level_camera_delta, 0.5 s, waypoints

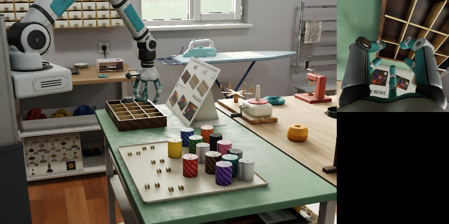R -97 467 1801, 0 100 1, 36 0 93, 62, tips 0 -39 147, 37 -12 147, 23 32 147, -23 32 147, -37 -12 147. Base. Camera 1396, 0 28 96, 100 1 0

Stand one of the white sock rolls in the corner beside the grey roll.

R557500382499524500499t500500500i500500500m500500500r500500500l500500500 B500500500
